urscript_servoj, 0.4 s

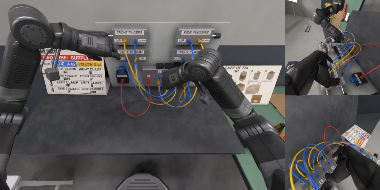R joints 50 31 -37 120 48 -97 -57, 480 -145 244, 68 -31 -66, 0 90 -43, 37, tips 15 11 124, 15 83 125, 6 44 74, -10 40 66, -21 39 60. L joints 62 39 -28 117 75 -82 -43, 476 130 378, 67 -5 -74, 0 100 -6, 38, tips 15 -10 124, 15 -83 126, 7 -44 74, -10 -40 66, -22 -40 59. Torso joints 378. Base. Head 0 48. Camera 72 0 619, 67 0 -75, 0 -100 0
servoj([0.8809, 0.5463, -0.6385, 2.0982, 0.8376, -1.6907, -0.9954]) # right
rq_move(156) # right
set_thumb([0.015, 0.011, 0.124]) # right
set_index([0.015, 0.083, 0.125]) # right
set_middle([0.006, 0.044, 0.074]) # right
set_ring([-0.010, 0.040, 0.066]) # right
set_little([-0.021, 0.039, 0.060]) # right
servoj([1.0900, 0.6808, -0.4940, 2.0470, 1.3017, -1.4297, -0.7521]) # left
rq_move(154) # left
set_thumb([0.015, -0.010, 0.124]) # left
set_index([0.015, -0.083, 0.126]) # left
set_middle([0.007, -0.044, 0.074]) # left
set_ring([-0.010, -0.040, 0.066]) # left
set_little([-0.022, -0.040, 0.059]) # left
set_torso([0.378])
set_base([0.000, 0.000, 0.0000])
set_head([0.0001, 0.8377])

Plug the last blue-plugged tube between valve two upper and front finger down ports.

servoj([0.7737, 0.6716, -0.3870, 2.3106, 1.0773, -1.7280, -0.8841]) # right
servoj([0.6915, 0.9369, -0.2147, 2.1625, 1.5002, -1.2336, -0.9227]) # left
rq_move(155) # left
set_thumb([0.015, -0.011, 0.124]) # left
set_middle([0.007, -0.043, 0.074]) # left
set_little([-0.021, -0.040, 0.059]) # left
set_base([0.000, 0.000, 0.0001])
